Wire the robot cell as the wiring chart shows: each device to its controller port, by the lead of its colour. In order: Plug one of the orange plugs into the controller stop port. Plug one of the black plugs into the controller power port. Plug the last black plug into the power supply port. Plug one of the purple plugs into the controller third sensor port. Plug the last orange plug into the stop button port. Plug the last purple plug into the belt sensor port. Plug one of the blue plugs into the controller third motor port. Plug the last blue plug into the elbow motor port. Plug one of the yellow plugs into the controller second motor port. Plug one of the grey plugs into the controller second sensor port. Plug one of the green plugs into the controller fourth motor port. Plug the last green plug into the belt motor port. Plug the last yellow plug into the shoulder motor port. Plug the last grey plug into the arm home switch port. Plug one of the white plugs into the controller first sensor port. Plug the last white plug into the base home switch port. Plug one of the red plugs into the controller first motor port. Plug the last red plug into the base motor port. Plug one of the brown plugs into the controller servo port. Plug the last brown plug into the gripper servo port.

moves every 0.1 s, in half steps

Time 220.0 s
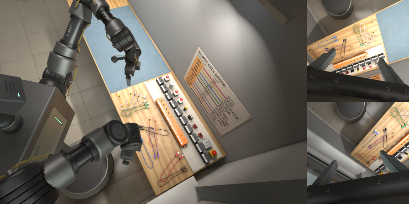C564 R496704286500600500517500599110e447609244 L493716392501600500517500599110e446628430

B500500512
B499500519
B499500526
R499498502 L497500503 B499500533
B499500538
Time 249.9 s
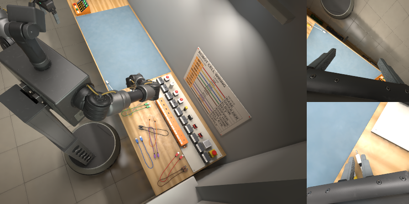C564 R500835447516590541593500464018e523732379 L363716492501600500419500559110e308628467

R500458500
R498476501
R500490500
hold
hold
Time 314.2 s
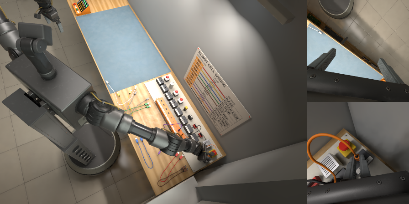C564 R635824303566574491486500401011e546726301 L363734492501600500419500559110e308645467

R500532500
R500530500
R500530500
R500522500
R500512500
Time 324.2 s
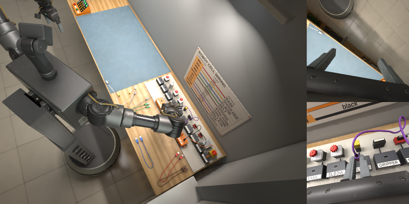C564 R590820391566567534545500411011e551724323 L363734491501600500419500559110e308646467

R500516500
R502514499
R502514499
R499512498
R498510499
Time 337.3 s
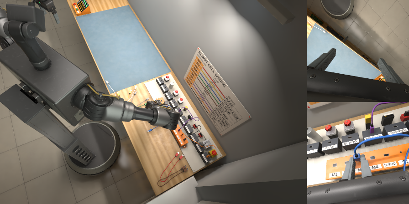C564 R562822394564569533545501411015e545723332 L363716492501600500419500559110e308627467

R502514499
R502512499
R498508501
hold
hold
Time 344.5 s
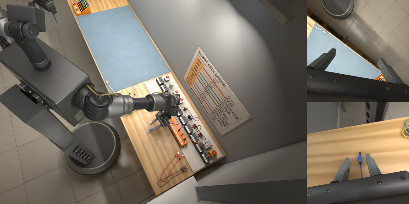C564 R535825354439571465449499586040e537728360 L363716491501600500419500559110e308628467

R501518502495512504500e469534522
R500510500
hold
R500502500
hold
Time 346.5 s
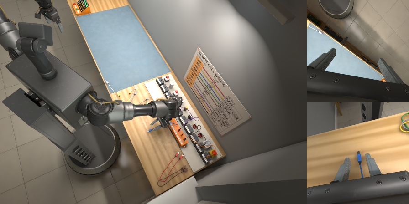C564 R535828354436569466454500589040e546733352 L363733492501600500419500559110e308645467

hold
hold
R495508497500502500483
R490516495
R485526492500504500500e499508490
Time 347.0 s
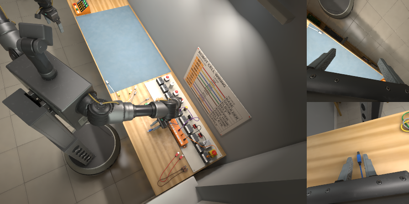C564 R534830353436569467454501589023e546734351 L363734491501600500419500559110e308645467

R483532490502504501500e498512492
R485536490
R488538493502504499500
R493532498
R496524499
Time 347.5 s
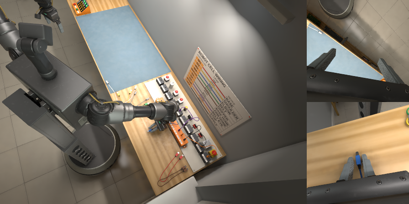C564 R531838352435569469457499590023e544738350 L363734491501600500419500559110e308645467

R498512499500500500500
hold
hold
R500500500500500500477
hold
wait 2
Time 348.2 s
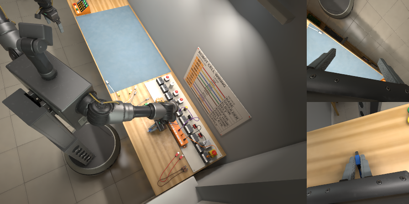C564 R531839352435569469457500590011e543740351 L363734491501600500419500559110e308645467

hold
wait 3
R502484499
R502464499
R502430501
R501406504502498501500
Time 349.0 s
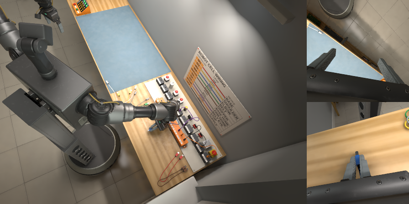C564 R531832352435570469457500590011e546734347 L363734492501600500419500559110e308645467

R507398510513494500500e539412447
R514408519525488501500e530414447
R524432533542478500500
R535454542556470498500
R545462556569460494500
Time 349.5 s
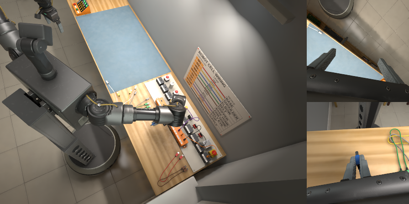C564 R535813358439576479445478581011e553716335 L363734491501600500419500559110e308645467

R551460562578454490500
R556456569583448484500
R558454571581448478500
R562454576580446473500
R567458580578444469500e500470463
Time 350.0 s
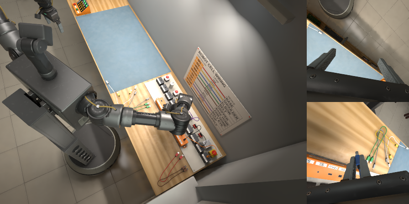C564 R548803373453587511417451526011e554707321 L363734491501600500419500559110e308645467

R580466589575444464500
R589472599571446458500
R600480608564450456500
R603488611555456459500
R593506598540466467500
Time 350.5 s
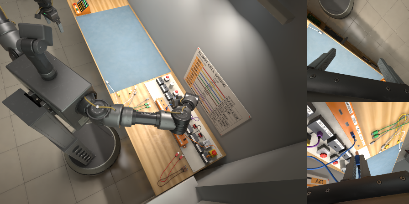C564 R570797397468585543408483466011e554706324 L363734491501600500419500559110e308645467

R575524580530478475500
R549554552516488485500
R527578530508496491500
R512596511
R502596501
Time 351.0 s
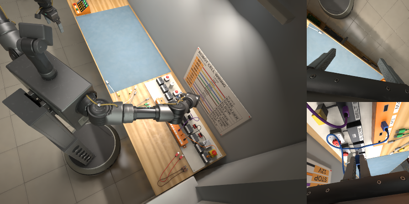C564 R581807409473582551411500454011e552718340 L363734491501600500419500559110e308645467

R498578499
R498552499
R499524498
R498510499
hold
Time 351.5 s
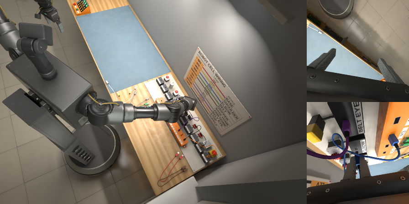C564 R581821409474582551411500455011e549727344 L363734491501600500419500559110e308645467

hold
hold
R502506499
R502512501
R501516502
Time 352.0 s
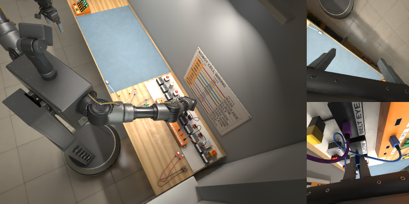C564 R581822409474582551411500455011e549728345 L363734491501600500419500559110e308645467

R500514500
R500514500
R500512500502500499500
R500508500
hold
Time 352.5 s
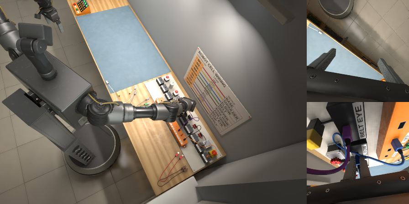C564 R581824409474581552411500455011e548731346 L363734491501600500419500559110e308645467

hold
hold
R500514500
R500524500
R500530500
R500530500
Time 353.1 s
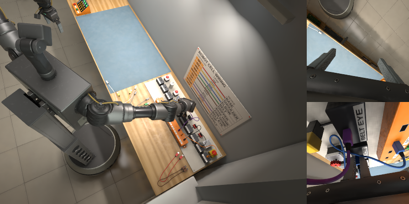C564 R581826409474581553411501455011e546733348 L362734491501600500419500559110e308645467

hold
L505500503
R500512500
R500502500
R500500500
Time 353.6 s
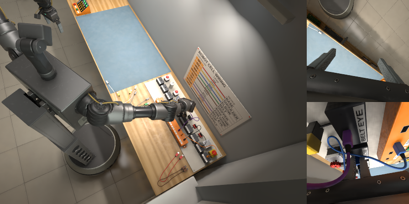C564 R581827409474581552411500455011e546734348 L363734491501600500419500559110e308646467

R500498500
hold
R500498500500500500500
hold
hold
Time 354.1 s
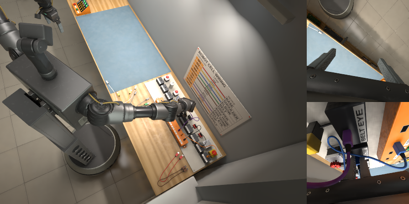C564 R581827409474582552411500455011e546733348 L363734492501600500419500559110e308645467

R500498500500500500513
hold
hold
hold
R499498498
R504488493
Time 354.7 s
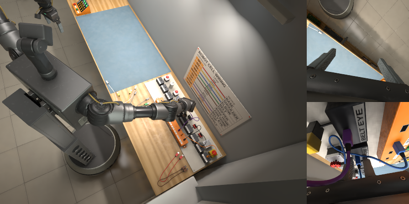C564 R581827409474582551411500455024e547733348 L363734492501600500419500559110e308645467

R509470481
R521440456
R534414432
R542394417499498498500e529408423
R538390416501494496516e523404422
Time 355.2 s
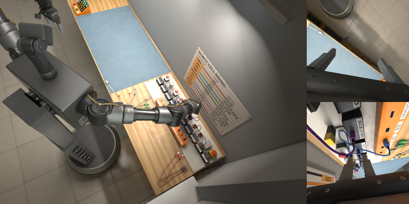C564 R587812398474582551411501455024e552720335 L363734492501600500419500559110e308645467

R518408439500486487500e513414432
R491436469497474476500e503434447
R460470499495460462500e502456456
R434492515492446452500e503466466
R403510526488436445500e500476477
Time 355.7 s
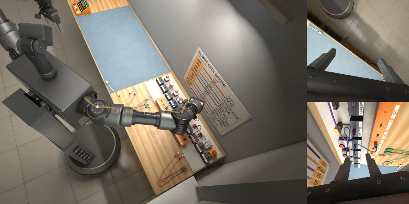C564 R584798391483588544427519435040e554705322 L363734491501600500419500559110e308645467

R378514533485428442500e501482496
R363516538482426445500
R354516541480424445500
R352516543475424449500e501502596
R352520541472424454500e493506633
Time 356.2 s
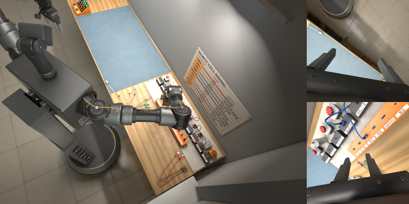C564 R552802400504597526490526404040e554702330 L363734491500600500419500559110e308645467

R366524539472428460500e479508658
R383536534472436467500e468512670
R410558526476452476500e454534651
R430582518482466482500e454558620
R457594510491480490500
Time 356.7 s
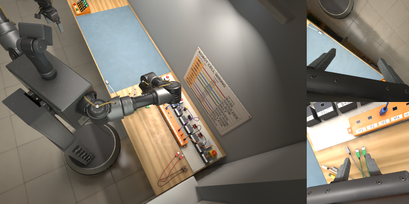C564 R527811407520597512538504407040e546708365 L363734492501600500419500559110e308645467

R476598505494490495500e475590528
R492576502e486574502
R498550499
R500522500
hold
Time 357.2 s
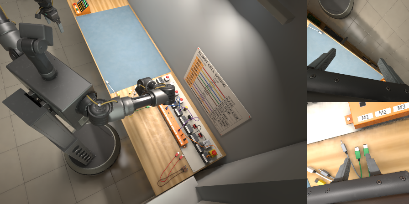C564 R522829408522597510544499410040e542722369 L363734491500600500419500559110e308645467

hold
R500500500
hold
R502504499501500502482
R501510502501502502500
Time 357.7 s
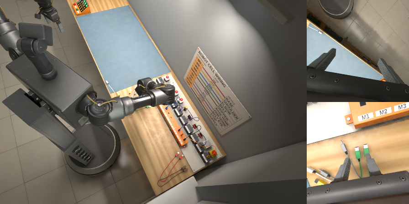C564 R523829408522597510544499410040e543722368 L363734491501600500419500559110e308645467

R501514504501504502500
R499516504502506499500
R501516504
R502516501500502500500
R504518501
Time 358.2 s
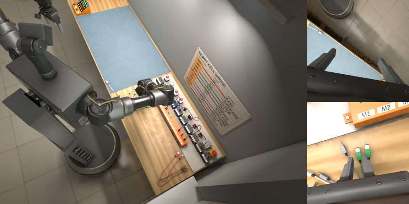C564 R523833409522597510541500409022e542725369 L363734492501600500419500559110e308645467

R502520501
R502526501
R502526501
R502524499
R500520500
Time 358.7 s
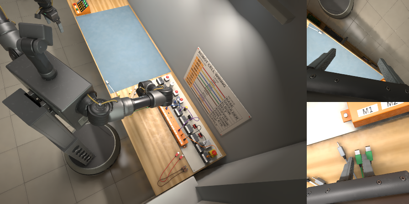C564 R523838409522597510541500409022e540729369 L363734492501600500419500559110e308645467

R500514500
R500506500
hold
hold
R500500500500500500478
hold
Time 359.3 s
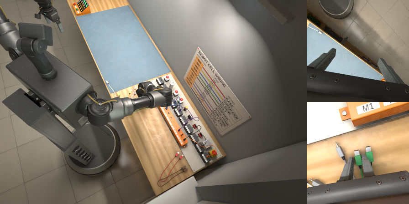C564 R523840409522597510541500409022e540730369 L363734492501600500419500559110e308645467

hold
hold
hold
hold
hold
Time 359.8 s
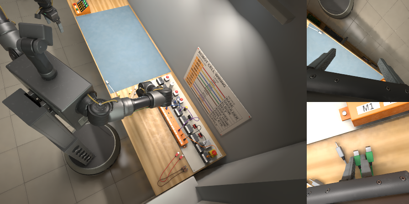C564 R524841409522597510541500409015e540730369 L363734492501600500419500559110e308645467

R500492500
R500482500
R499464498
R494450493498502501500
R483432486491508505500e508452512
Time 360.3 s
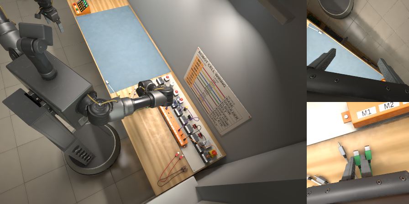C564 R523836409522597510541500409015e542727368 L363734492501600500419500559110e308645467

R472416477482514509500e503440524
R452406464469524515500e493434542
R434400453458532519500e484434553
R416404441449540517500e469428572
R408408435448544513500e460422576
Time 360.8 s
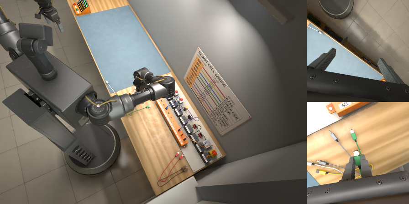C564 R511813400510598483523481404015e540712377 L363734491500600500419500559110e308646467

R401416425450546506500e453422576
R403424418454546501500e462444555
R412438405463544496500e482474524
R427450392472544489500e502496501
R464474377481542485500e525510472
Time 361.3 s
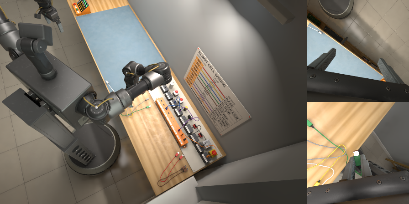C564 R491798383498588453492453412015e534700387 L363734492501600500419500559110e308645467

R502496372488540481500
R539518378498538478500
R561534386507538473500
R575548399518536468500
R582558411527536465500
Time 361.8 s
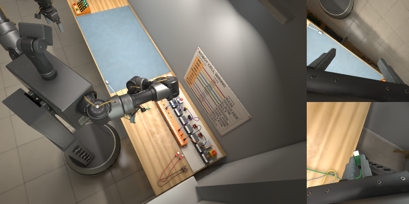C564 R498801352499588453452458423015e546707367 L363734492501600500419500559110e308645467

R584572423536534467500
R581580435539530468500
R575594443538524472500e518560326
R568600453531520478500e499570317
R554600463521512486500e487566348
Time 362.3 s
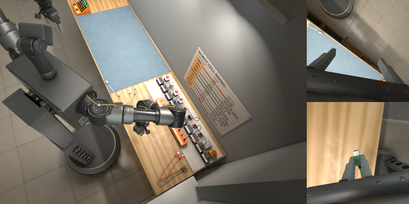C564 R516821337512597477429493430015e552720329 L363734491501600500419500559110e308645467

R542592473512506490500
R527580484
R513566496
R504546501
R501528502502498501510
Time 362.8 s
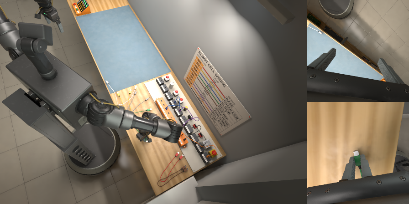C564 R523839333516597482426499432015e549729317 L363734492501600500419500559110e308645467

R500514500502498501507
hold
hold
R500498500
R500490500
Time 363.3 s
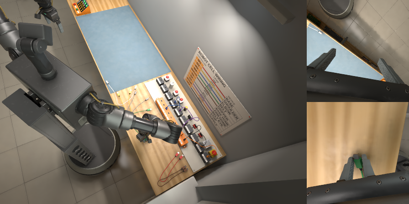C564 R523841333516597483427500432022e549730316 L363734491501600500419500559110e308645467

R500476500
R500458500e501484483
R500446500e501480481
R500448500
R501458502
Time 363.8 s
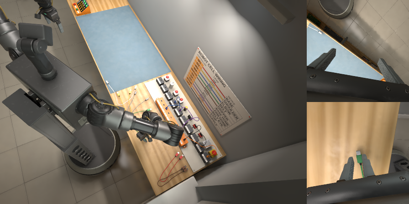C564 R523833333516597483427500432022e549726312 L363734491501600500419500559110e308645467

R500476500
hold
hold
hold
R500488500500500500518
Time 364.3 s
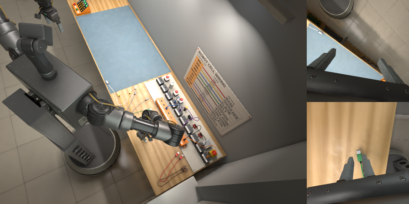C564 R523828333516597483427500432022e550724312 L363734491501600500419500559110e308645467

R501474504
R501458518499492498500
R502454537501482498500
R502468564503466495500
R505488588503454495500
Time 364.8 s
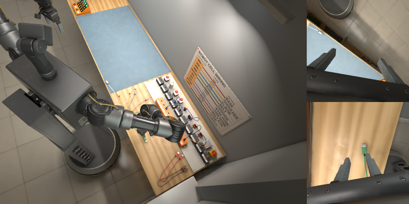C564 R523820341520597487438502422040e551721316 L363734491501600500419500559110e308645467

R508504619502440491500e502514627
R510510641500430487500e498506651
R510510655499424484500e486506658
R509510660497424482500e474510645
R507510646494430481500e470514619
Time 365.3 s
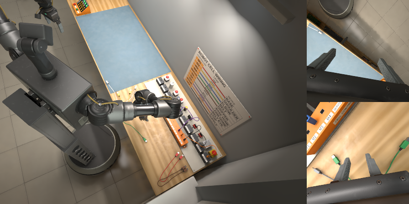C564 R525822375534594502492505400040e549724349 L363734492500600500419500559110e308645467

R506514627494436481500e468514597
R506522598495448483500
R504530572496460487500
R504528543497476490500
R502520522499488496500
